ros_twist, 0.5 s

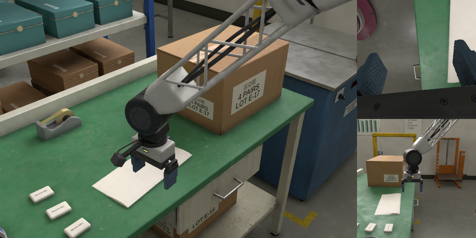R 704 192 147, 0 0 -100, 100 10 0, 94. Camera 138 693 786, 58 -61 -54, -72 -69 0

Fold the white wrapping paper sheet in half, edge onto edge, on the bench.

finished: true
